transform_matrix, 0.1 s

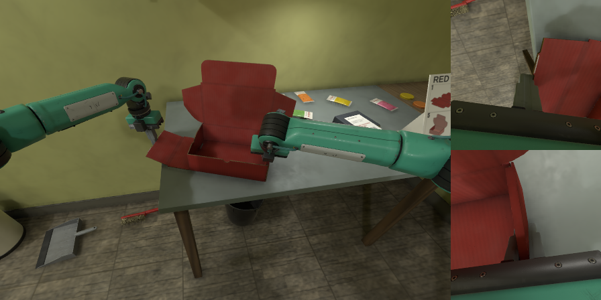R 655 -94 25, 46 -6 -89, -12 -99 1, 9. L 701 321 25, -2 -14 -99, -10 -98 15, 0. Base. Head 5 43. Camera 135 8 527, 73 6 -68, 8 -100 0
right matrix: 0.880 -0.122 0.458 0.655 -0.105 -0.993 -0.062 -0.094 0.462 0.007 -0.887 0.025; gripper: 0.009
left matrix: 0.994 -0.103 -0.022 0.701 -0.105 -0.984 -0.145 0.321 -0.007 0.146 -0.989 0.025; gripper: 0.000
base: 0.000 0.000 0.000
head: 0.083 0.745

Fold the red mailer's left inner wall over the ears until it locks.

right matrix: 0.875 -0.130 0.466 0.656 -0.108 -0.991 -0.072 -0.093 0.471 0.013 -0.882 0.015; gripper: 0.000
left matrix: 0.995 -0.099 -0.001 0.700 -0.095 -0.953 -0.289 0.302 0.028 0.288 -0.957 0.035
